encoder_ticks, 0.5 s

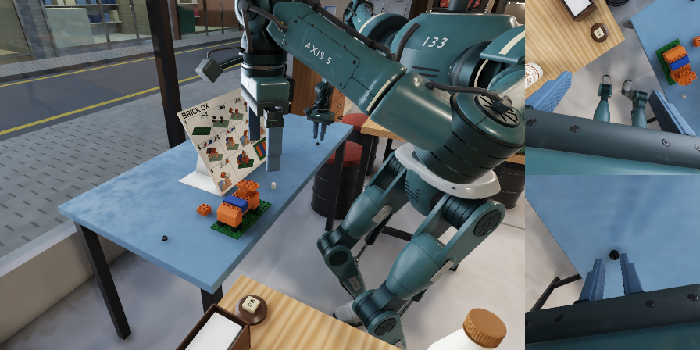R joints 44 116 -116 113 -99 20 -37, 62 -537 41, 0 0 -100, 57 -82 0, 23. L joints 85 30 -61 84 83 -116 51, 512 169 359, 0 0 -100, 0 -100 0, 110. Torso joints 377. Base. Camera 634 619 575, -23 -84 -50, -97 26 0
2547,3367,730,3336,916,2275,1632,23,3020,2388,1352,3004,2988,730,2633,110,377,0,0,2048

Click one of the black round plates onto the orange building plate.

2549,3347,718,3320,905,2266,1651,16,3020,2388,1352,3004,2988,730,2633,110,377,0,0,2048
